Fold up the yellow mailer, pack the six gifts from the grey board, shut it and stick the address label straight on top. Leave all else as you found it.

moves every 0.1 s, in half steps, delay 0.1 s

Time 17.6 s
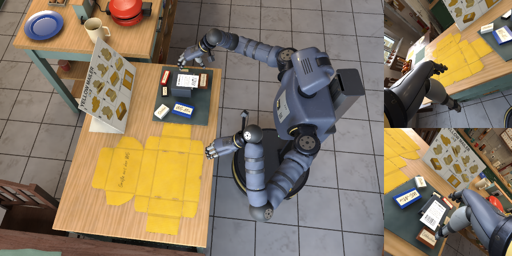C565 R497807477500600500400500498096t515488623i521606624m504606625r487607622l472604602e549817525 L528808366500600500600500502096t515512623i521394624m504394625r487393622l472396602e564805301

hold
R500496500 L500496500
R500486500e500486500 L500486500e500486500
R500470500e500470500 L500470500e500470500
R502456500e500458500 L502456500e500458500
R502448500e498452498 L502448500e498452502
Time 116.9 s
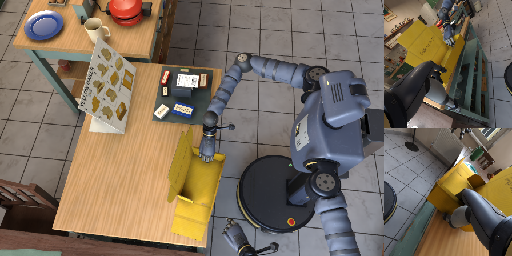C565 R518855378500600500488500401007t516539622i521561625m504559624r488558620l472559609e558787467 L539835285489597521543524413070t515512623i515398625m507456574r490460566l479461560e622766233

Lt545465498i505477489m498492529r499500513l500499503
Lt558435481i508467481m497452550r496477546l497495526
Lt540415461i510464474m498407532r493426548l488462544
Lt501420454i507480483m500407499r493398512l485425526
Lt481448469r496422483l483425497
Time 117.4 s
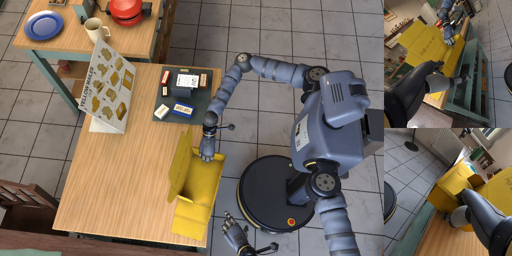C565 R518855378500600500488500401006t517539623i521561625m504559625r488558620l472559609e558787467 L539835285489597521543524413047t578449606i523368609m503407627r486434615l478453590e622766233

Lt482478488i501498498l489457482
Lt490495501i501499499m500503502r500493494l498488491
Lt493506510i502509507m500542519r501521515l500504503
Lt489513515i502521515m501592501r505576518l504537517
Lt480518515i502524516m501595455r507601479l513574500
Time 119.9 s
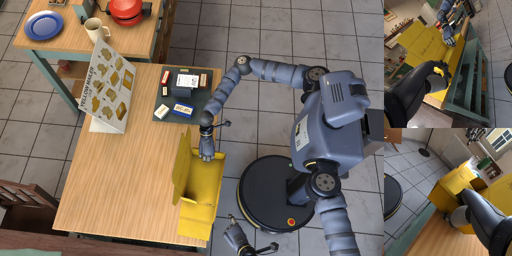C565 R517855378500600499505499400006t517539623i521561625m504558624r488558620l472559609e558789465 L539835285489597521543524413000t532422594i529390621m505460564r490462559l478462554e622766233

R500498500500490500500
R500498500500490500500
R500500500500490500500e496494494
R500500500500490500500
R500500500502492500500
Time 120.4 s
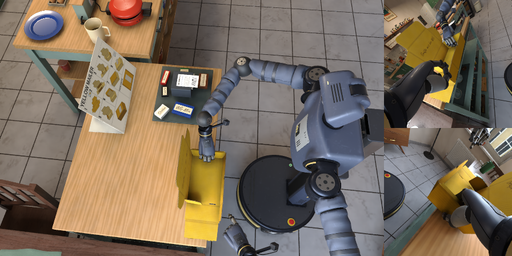C565 R517855378500600499513499401006t517539623i521561625m504558624r488558620l472559609e557789463 L539835285489597521543524413000t532422594i529390621m505460564r490462559l478462554e622766233

R502500500
R502502502500498502500t499523490
R500504502
R500506500
R500506500t498521491i500485494m500495497r499500501
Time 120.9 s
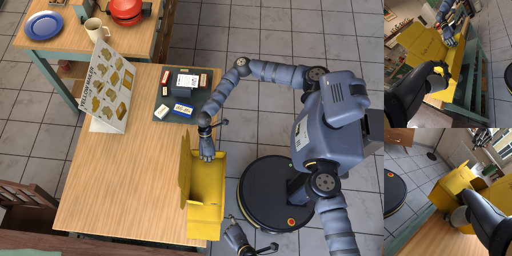C565 R517856379499600500516500401006t517539623i521561625m504558624r488558620l472559609e557790463 L539835285489597521543524413000t532422594i529390621m505460564r490462559l478462554e622766233

Rt497516493i500488495m500496498r499501501
R500502500t497512495i500489496m500497498
Rt496510497i499491497m501497499
Rt497507498i499493498m500498499
Rt499503499i500498499m500499500
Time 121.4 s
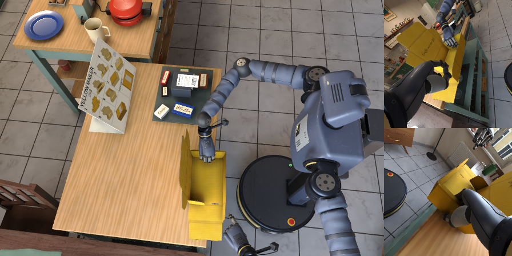C565 R517856378499600500516500401008t517537623i521562625m504559625r487559621l472559609e557790462 L539835285489597521543524413000t532422594i529390621m505460564r490462559l478462554e622766233

Rt501500499i501501500m500501500l500501500
R500500500t500499500i501502500m500502500r500502500l500502500
R502496500i500501500m500501500r500501500l500501500
R502488500t500499500i500502500m500502500r500502500l500502500
R500478500t500493500i500505500m500506500r500506500l500508500
R500466498500510500500t499492500i500506500m500506500r500507500l500508500
R502456496500522500500i500503501r500505501l500507500
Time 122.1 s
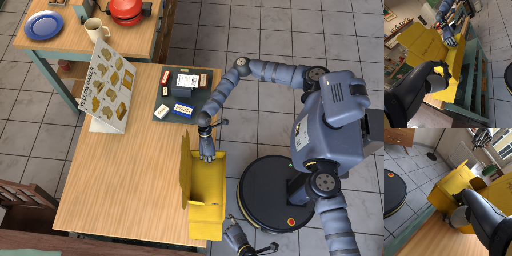C565 R517854378500600500517500401015t517534623i521565625m504562625r487562621l472563609e557789463 L539835285489597521543524413000t532422594i529390621m505460564r490462559l478462554e622766233

R504442498500530500500t499497501i500499501m500502501
R504432500500534500500t499499501l500501500e505448528
R497436512500532500500e507448528
R491454522500524498500e511462527
R493486522500514498500
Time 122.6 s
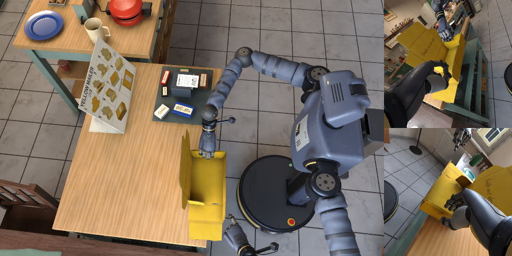C565 R517838379499600500488500401025t515527625i521567626m504567625r487567622l472569609e559776471 L539835285489597521543524413000t532422594i529390621m505460564r490462559l478462554e622766233

R495512514500506500500
R498524506
R498520504m500501501
R498504504
R498486500t500496500i500504500m500508504r500503500l500503500
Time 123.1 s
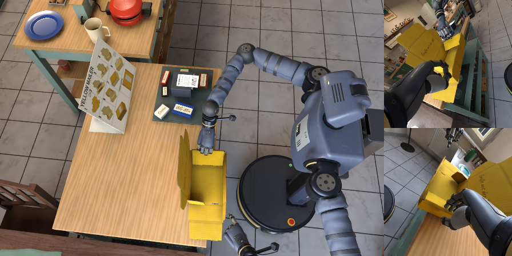C565 R516838381499600499484499401023t515527625i521567626m504563623r487567622l472569609e560777472 L539835285489597521543524413000t532422594i529390621m505460564r490462559l478462554e622766233

R497478478t500492500i500507500m499514503r500507500l500507500
R498478450t500497500i500502500m499509502r500503500l500503500
R497486430t500491500i500508500m500508500r500508500l501508500e469490447
R496496422t500497500i500503500m500500499r500502500l501503500e467492438
R496516426t500490500i500510500m500508499r500510500l501509500e471504437
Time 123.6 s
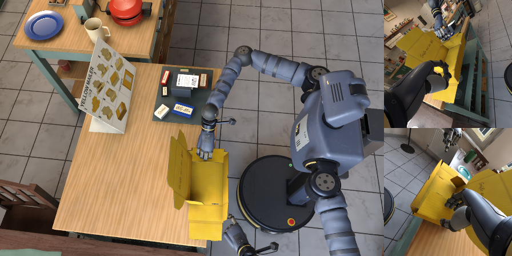C565 R515833371500600500484500401041t515519625i521574626m504576626r487575622l472577609e554774462 L539835285489597521543524413000t532422594i529390621m505460564r490462559l478462554e622766233

R495536438t500484500i500516500m500516499r500514500l500512499e479518447
R496564464t500483500r500514500l500512499e488532461
R498592490t500484499r500509500
R498612510t500482499
R501636520t499484499l500502499
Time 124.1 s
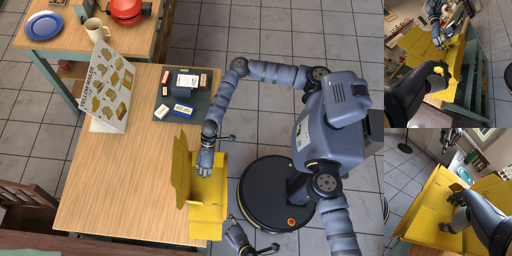C565 R514838357498600501484501401069t515507623i521591626m504592625r487591622l473592608e549776450 L540835285488597522543524413000t532422594i529390621m505460564r490462559l478462554e622766233

R486504505496500498500t501489501i500497500m500497501r500497500l500499500
Rt502489501
Rm500497500
Rt499500500
Rt498503500
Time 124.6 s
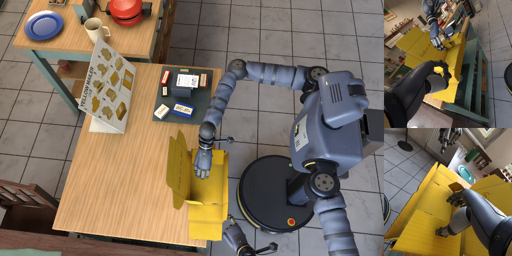C565 R512837356500600503483503401078t516496624i521588626m504589625r487589622l473587610e549776450 L538835285489597521543524413000t532422594i529390621m505460564r490462559l478462554e622766233

R500512504t500504501
R496510504t502506501 L496502500
R498508504t502507501
R500506504t501507500
R500504504t500507500
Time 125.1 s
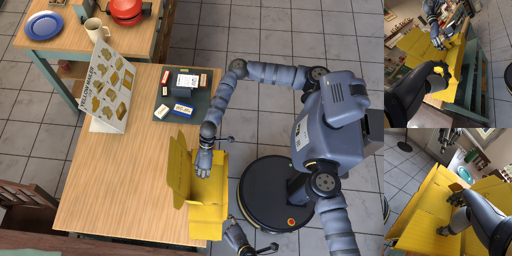C565 R513837357499600502483502401073t515500624i521588626m504588625r487589622l473587610e549776450 L539835285489597521543524413000t532422594i529390621m505460564r490462559l478462554e622766233

R500502502t500507500
hold
Rt500506500
hold
Lt500506508i498500501
Rt499504501 Lt497530526i493502502m500499503r500500501l500500501
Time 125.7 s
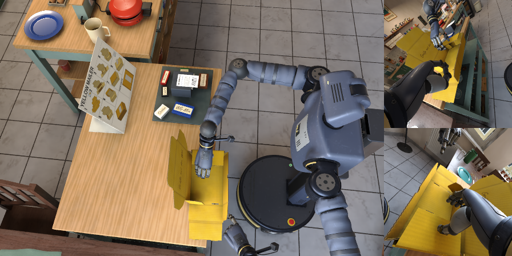C565 R513837357499600501483501401068t515506624i521588626m504588625r487589622l473587610e549776450 L539835285489597521543524413000t532422594i529390621m505460564r490462559l478462554e622766233

R500504502 Lt491558531i491503502m501498507r500500502l500500502
Lt487568521i492504502r500499505l501499503
Lt486556505i493503501m501499505l501500502
L498500502t491536496m500498504l501500502
Lt495519496
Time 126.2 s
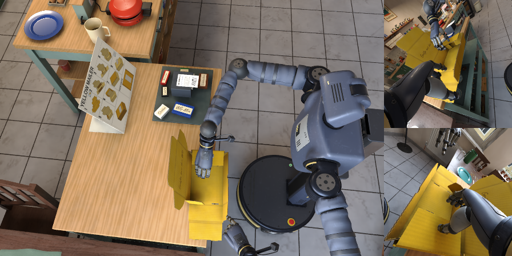C565 R513837357499600501483501401067t515507625i521588626m504588625r487589622l473587610e549776450 L539835285489597521543524413053t520494627i518393624m506458571r490462563l479462557e622766233

Rt499502500 Lr500499501
R500504504498498502500t500503499i500498499m500496500r500497500l499499500 L498500502500502502500t499499500i500503501r500499502l500499502
R503500514488496503500r500496500l499499500 L489498515496508508500t500493502i500504501l500499501
R505496524476492501500t500507500i500494500m500492500r500492500l499496499e522530551 L477494529491514516500t500493501i500502501l500499501
R508496532470490501500i500494500m500495500r500490500l499495499e529542557 L472490541487518523500t500496501i500504501
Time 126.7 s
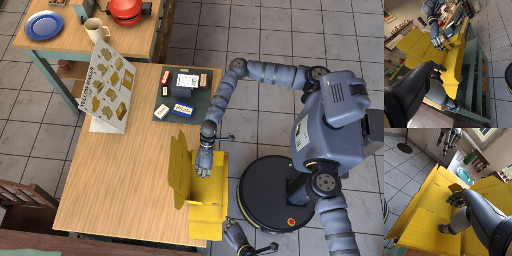C565 R513836357498600498485498401063t515508624i521586625m504585625r487586622l473584611e550777453 L538835286487597521541524412067t515509624i515397625m506456574r490460565l479461559e621767233

R508498532472490503500t500508500i500491500m500492500e533546555 L470490547487522525500t500490502i500512503m500500498r500499499l500500499
R507504530476494503500t500510500i500488500m500488500r500488499l500492499e530542545 L470492545487522527500t500498500i500505501m500500501r500499500l501500500
R503508526482496501500t500509500i500488500m500488500l500490499 L470492541487522527500t500494499i500507499m500500501
R503508526490498500500t500508501i500488500m500488500r500487500l500489500 L470492539487522525500t500501500i500499500m500500501
R503508524t500507501i500488500m500490500r500490500l500490500 L470490543489522525500t500490501i500510501m500500497r500500498l500500498
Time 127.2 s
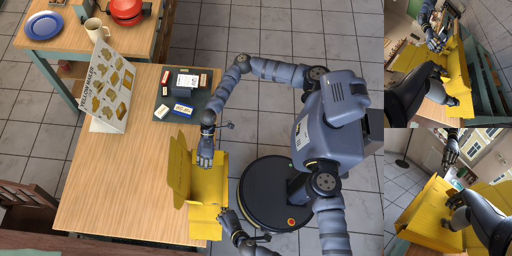C565 R515835363497597476491476403031t515525624i521571625m504570625r487570621l473573609e557786465 L529833297469594514518520404053t515500625i515407626m506456574r490459565l479461559e612767232

R501506516512500497500t501502501i500495500m500495500r500495500l500495500 L470492545489522527500t500496499i500504499m500500499r500500501l499500500
R500506506528500497500t500500501i500495500m500496500r500497500l500496500 L470494543487522527500t500495498i500504498m500500501l500500501
R498504500536500496500t501497501i500498500m500499500 L468498542487522525500t500496498i500503498
R498504500536500496500t501500499i500497499m500498499 L464504542487522525500t500490500i500510500m500500501
R500504506530500497500t501498500i500500499m500500499r500501500l500501500 L460524538491518520500t500496500i500504500r500500499
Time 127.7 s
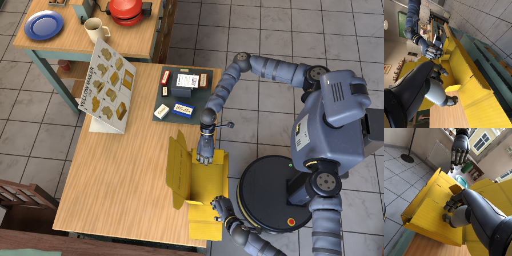C565 R515836367499600490491490401009t515536624i521560626m504561625r487561622l472563609e555781463 L520831309450586512494510401042t515492624i515414625m506456574r490459566l479461560e600769233

R501504516522500499500t500496500i500503500m500503500r500503500l500503500 L459542530493512514500t500488499i500512499m500500497r500500497l500500498
R501504522512500499500t500486502i500513501m500513501r500509500l500510500e498480500 L463554520496506508500t500497500i500505500m500500499r500501500l500500499
R503504524506500500500t499493501i500506501m500506501r500506500l500505500 L469558512t500497500i500505500m500500501r500500501l500500501
R503504524500500500500t500489500i500512500m500510500r500510500l500511500 L472556507t500498500i500503500l500500501
R501506524494500500500t500497500i500503500m500502500r500504500l500503500 L472550507t500493500i500508500m500500501
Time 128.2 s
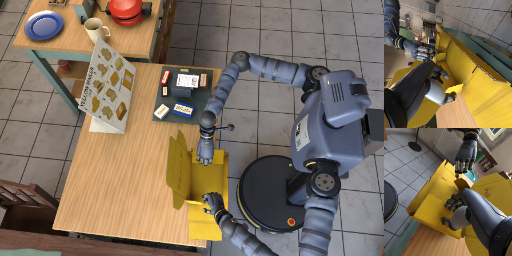C565 R515835370500600507491507401029t515526625i521571626m504569626r487568622l472570609e553774460 L509843316442580513483503402026t515482624i515426625m506457574r490460566l479461560e584774238

R501508526488500501500t500490500i500510499m500509500r500510500l500510500 L474540507t500489500
R501510526482500501500t500496500i500504499m500503500r500504500l500503500 L478532505t500497500
R501514522474500501500t500490500i499510499m500510500r500510500l501509500 L488518503t500497500i500505500
R503516514468498504500t500487500i499514499m500513500r500513500l500513499 Lt500497500i500505500
R502518508464498504500i500509500m500516500 L498502500t500497500i500505500
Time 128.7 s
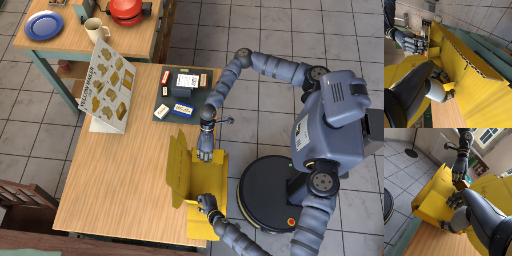C565 R515837375499599489491489401053t515514625i521585625m504579625r487581622l472583610e560784470 L504851317441580513483503402013t515474624i516435626m506457574r490459566l479461560e578777241

R500518504462500504500t500498500i500497501m501508500r500501500l500501500 Lt500496500i500505500
R498518504462502504500t500500499i501495501m501505500r500499500l501499500 Lt499496500i500505500
R498516502466500504500t500501500m500501500e537562512 Lt500496500i501505500
R498510502478500501500t500499500m500499500l500501500 Lt500496500i501505500
Rm500496500 Lt500496500i501505500
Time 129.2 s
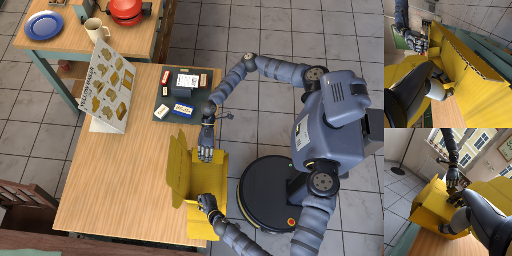C565 R516841374496591459492458409067t515507624i521587625m504592625r487587622l473589609e569799475 L504851318441580513483503402003t515468624i516443626m506457574r490459566l479461560e578777241

Rt500501500i500499500m499500500 Lt500496500i500505500
Rt500506500i499497500m499500500 Lt500496500i500501500
Rt501510500i499495500m500499500r500497500l500496500 Lt500496500i500501499
Ri500496500 Lt500496500
R498502500t500507500i500496500r500496500l500497500 Lt500495499i501507498
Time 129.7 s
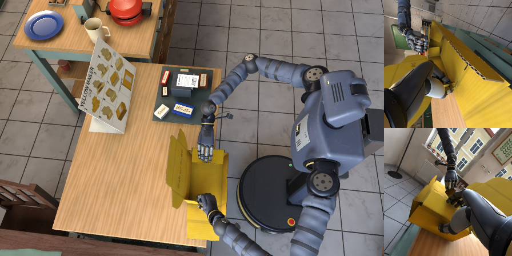C565 R515841375496590457492457410064t515509624i521586625m504590625r487586622l472588610e569800475 L504851318441580513483503402000t515463624i517447626m506457574r490459566l479461560e578777241

R498502498t500504500m500498500r500497500l500498500 Lt501483493i503519492m500500498r500500498l500500498
Rt500502500m500499500 Lt503472486i505529485m500500497r500500497l501500497
Rt500501500i500498500 Lt503471486i505529485m500500497
Lt503476489i504524488m500500497r500500497l501499497
Rt499500500i500499500 Lt503474488i505527486m500500497r500500497
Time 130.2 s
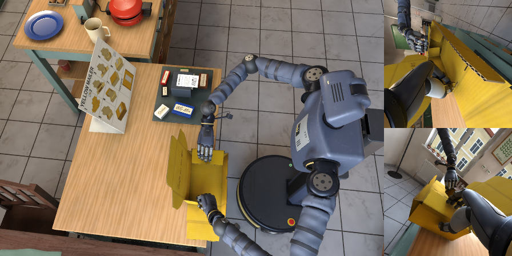C565 R515841375496590457492457410060t515512625i521585625m504588625r487582622l472583610e569800475 L504851317442580513483503402000t515461624i517450625m506456571r491460562l479461556e578777241

L502506498498500504500t502481493i503519492m500500497l500500498
L508514498499500514500t502486495i503514495m500500497r499500497l500500498
L512522497499498520500t503484494i503516494m500500497l500500498
L512526499499498520500t502480492i501519491m500500497r500499497l500499498
L510526504501498518500t502477490i500522489m500500497l500499498
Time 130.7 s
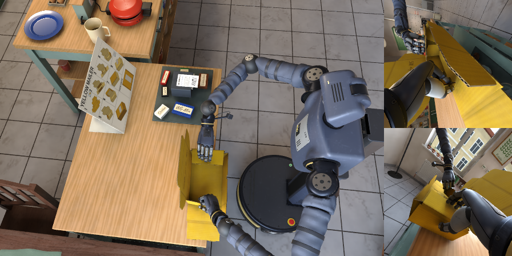C565 R515841374496590457492457410061t515511625i521585625m504588625r487582622l472583610e569800475 L505854317432572511484500401000t514462624i517450625m506456566r490459558l479460553e581779240

Rt500500499 L506526504501496518500t505473488i505524488
L504520502501496514500t506471486i506527486m500499498r499499499l500499499
Rm500501500 Lt506469484i506530483
R500502502494502500500t500507500i500495500m500498500 Lt507469484m500499499r500499499
R502504510484504503500t501517499i500490500m500495500 L500512500r500499499
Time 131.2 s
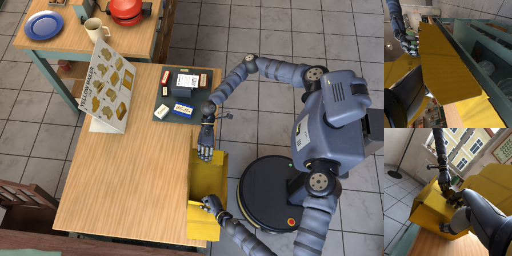C565 R515841374496590457492457410061t515511624i521584625m504588625r487582622l472583610e569800475 L506856317425565510486500401000t513461624i517450625m506455563r490458556l478458551e583782239

R505506516476504503500t502527496i500486499m500492499r500499500l500499500 Lt507470485
R505508516474504503500t503525495i500488498
R505508514472502503500t502518496i500489498m500495499r500498500l500499500 L500512498
R505510512472500503500t500508499i500490499m500495500r500492500l500493500
R502508506480500501500t499500501i500494500r500491500l500492500
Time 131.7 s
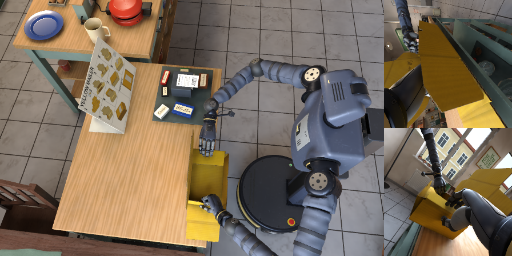C565 R517842379491576436491435424031t515530622i521573625m504578624r487578622l472580610e581814477 L506856318425565510486500401000t514461624i517450625m506455563r490457556l478458551e583782239

R500506502490500500500t499496501i500496500m500499501l500493500
Rt500498501i500495500m500499501r500495499l500495500
Rm500498500
Rt501502500i500496500r500498500 Lt508470485
Rt501503500 Lt504484494i503516493
Ri500495499m500498500r500498500l500498500 L500512500498500494500t499500500i500501500
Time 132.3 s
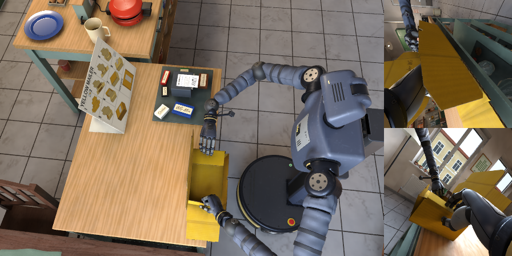C565 R517842379491573432492432427031t515528624i521572625m504575625r487570621l472572610e583816476 L506856317425565510486500401000t514461624i517450625m506455563r490457556l478458551e583782239

L500512500498500490500t500502500i500499500
Rt500503499i500494499 L498508500500500490500t502503500i500498500
Rt500504499m500499500l500499500 L506498498497500488500t502500500i500499500
Rt500503499 L522484495497500484500t501501500i500498500e490454498
Rt500501500i500496500r500499500 L540466494497500484500t500508500i498486500m500500502r500502502l500501501e510446490
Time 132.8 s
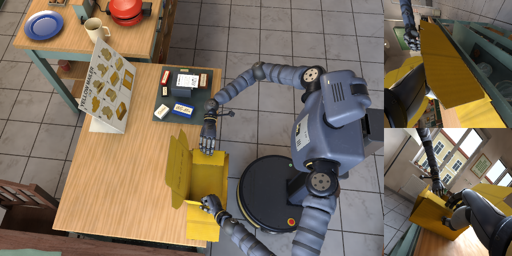C565 R517842379491573432492432427029t515528624i521572625m504574625r487569622l472570610e583816476 L507857317429570510486499401000t514464624i517448625m506455563r490457556l478458551e580779240

Rt500500501 L552454494499498484500t500513500i498483500m500501507r500502506l500501503e541464480
Rt500499500i500497499m500500501 L552450497499496480500t501506500i499491500m500501505r500500505l500501503
R500506500t500499500i500497499m500501500 L540454504501496472500t501507500i500493500m500503505r500500503l501501506
Rt500499500 L527460511502494466500i500495500m500501504r500500502
Rt500499500i500498500 L517466515502494462500t501503501m500501504r500500502l501501504
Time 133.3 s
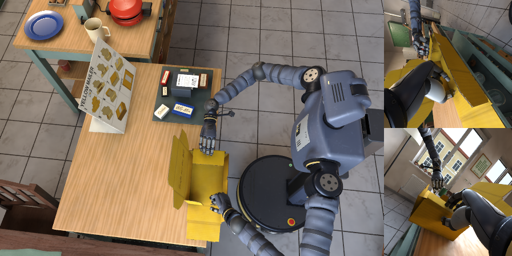C565 R517842379491573432492432427031t515527624i521572625m504574625r487569622l472569610e583816476 L520845317445583508488502401016t515476624i515432625m506458570r490459561l478460557e588770236

L513470515502494462500t500502501r500500502
L511472516502492464500i500499500m500499502r500500502
Rt500501500i500496500m500499500 L511472516502492464500t500501500i500499500r500500502
Rt500496501i500498500m500496501r500502500l500504500 L511472516502494464500i500499500r500500502
Rr500503500 L513474517502494464500t500501500i500498500
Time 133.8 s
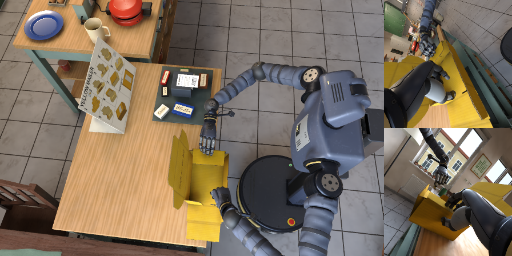C565 R517842379491573432492432427032t515526624i521572626m504574625r487569622l472569610e583816476 L525837321476597507497506400021t515479625i515428625m506457574r490459565l479461559e583767238

Rt500497500m500497500 L513474519502494464500i500499500r500501501
R500506500i499498499m500497499r500501500 L517474525502492466500t500503500i500497500
Rm500496499 L528478535501494472500i500498500
Ri499497499 L538486550497498486500t500504500i500496500
Rm500495499 L549500564492502506500
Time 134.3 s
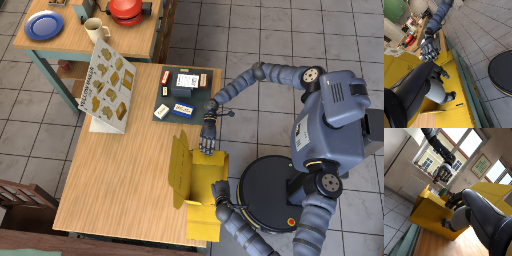C565 R517842379491573432492432428035t515523624i521572625m504573625r487572622l472573610e583816476 L531831327503600508504508400025t515481625i515425626m506457574r490460566l479461559e577766241

L549516566491504520500t501504500i500497500e469484520
Ri500498500 L543528558493504524500i500498500
Ri501498500m500495499 L528540543497504520500t500502500
Rm500494499 L511552521499502514500
L492548506500500510500
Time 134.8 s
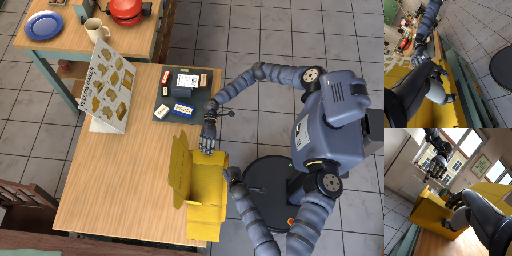C565 R517841379491573432492431428034t515523624i521571625m504573625r487572622l472573610e583816476 L542836342490599502501502400032t515485625i515421625m506457574r490460566l479461559e568763246

Ri500497500m500493499 L478532501500500510500
L472516501500500508500
L470506503
L474502503
L486500503
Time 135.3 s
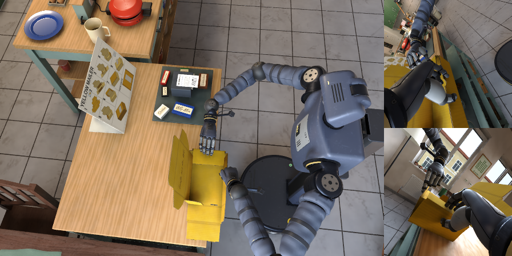C565 R517841379491573432492431428033t515523624i521570625m504572626r487572622l472573610e583816476 L536844343483598502500502400032t515486625i515421626m506457574r490460566l479461559e565766248

Ri500499500m500493498 Li499499500
hold
hold
hold
R506514496508502498500m500496499r500497500l500498500e494488506
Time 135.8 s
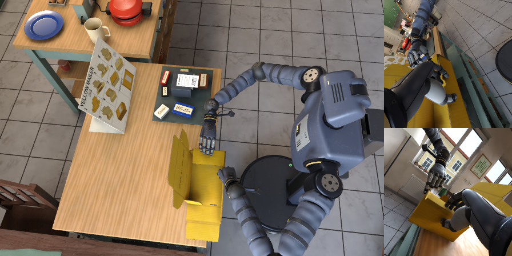C565 R517841379491573432492431428033t515523624i521570626m504572626r487572622l472573610e583816476 L535844343482598502500502400032t515486625i515421625m506457574r490460566l479461559e564766249

R509518488514504497500t501504499i500497499m500497499r500493500l500494500e490478510
R509520488526502495500t501507499i500495499 Li499498500
R506520490534500492500r500498499
R502516496524500495500r501497499
hold
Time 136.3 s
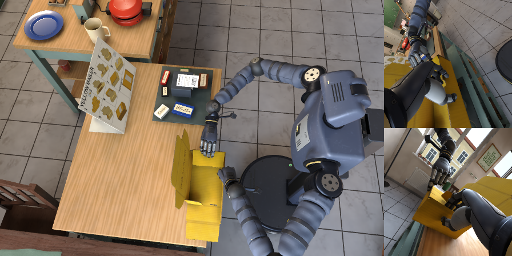C565 R518843377492584446489445417027t515527624i521569625m504570625r487568621l472567610e577807478 L535844343482598502500502400032t515486625i515421625m506457574r490460566l479461559e564766249

Rr500499500
R502512500504500498500
hold
hold
R500516496518500497500t500501500i500497500m500499500
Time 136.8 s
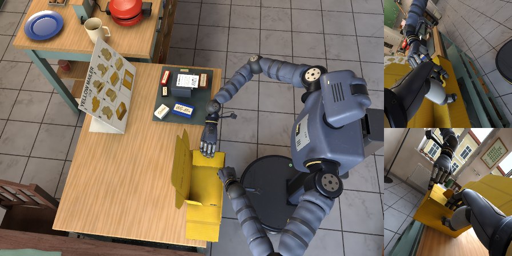C565 R518843377492585447488447416027t515528624i521569625m504570625r487568622l472567610e577807478 L535844343482598502500502400032t515486625i515421625m506457574r490460566l479461559e564766249

R500520492532500494500t501500500i500498500 L500498500
R500528490540500492500t500499500r501500500 L514490495
R500536490542500492500 L526478491500502500500
R500544494542500492500t500503500r500499500e448440466 L528456491
R500554498544500490500t501506499i500494499r500499500 L521440487502498498500t500504500i501496500
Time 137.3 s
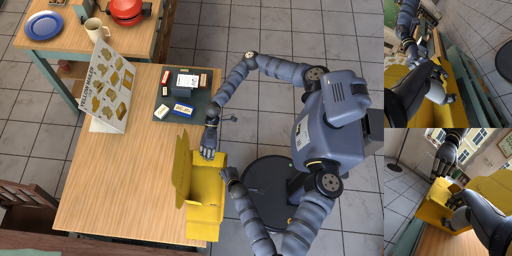C565 R518845375494595468487468406034t515524624i521572625m504574625r488570622l472567610e567794476 L538841342482598502500502400033t515486625i514420625m506457574r490460566l479461559e567765247

R500566500544500490500 L510454459506490496500t500505500
R500576504542500490500r500499500 L499480428510484494500
R501574512532496490500 L492498408512480493500t500507500i500494500
R503572522521490489500r500499500 L487508402512478493500t500504500i500496500
R503568528516488489500 L487512404512478491500t500509500i500492500
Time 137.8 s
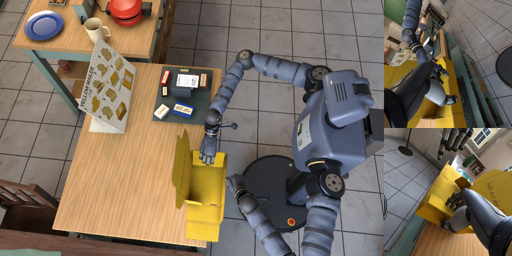C565 R518846372495600492488491401042t515518625i521575625m503575623r487571622l472567610e558783467 L543831328484598507510508401041t515491625i515415626m506457574r490460566l479461559e589767236

R506566532516488491500r500499500 L488510408512478491500t500505500i500496500e613532487
R505564530516488491500 L490510408512478493500t500510500i500491500
R505560528518488491500 L492510406512478493500t500505500i500494500
R507558528 L494510406512478491500t500509499i500491499
R507554528518494493500 L494510412510478494500i500495499
